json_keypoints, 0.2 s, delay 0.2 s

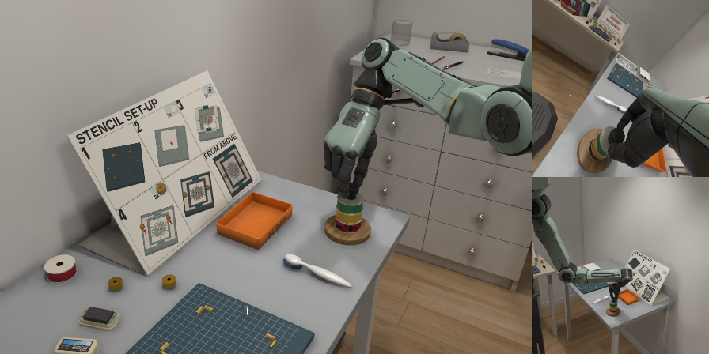R 400 -275 117, 0 0 -100, 50 87 0, 18, tips 20 31 149, 20 81 150, 8 54 76, -13 52 68. Camera 423 639 658, 14 -85 -50, -99 -17 0
{"arm": {"points": [400.3, -274.3, 236.6, 390.7, -290.9, 116.6, 409.3, -258.3, 116.5], "thumb": [19.9, 30.7, 148.8], "index": [20.3, 80.6, 149.9], "middle": [8.1, 53.9, 75.8], "ring": [-13.4, 52.1, 67.7]}}

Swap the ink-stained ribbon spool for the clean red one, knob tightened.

{"arm": {"points": [399.6, -274.6, 235.5, 383.5, -287.8, 115.6, 414.9, -261.7, 115.4], "thumb": [19.6, 28.3, 148.7], "index": [19.2, 84.0, 149.9], "middle": [8.1, 52.9, 82.8], "ring": [-13.4, 49.1, 75.7]}}
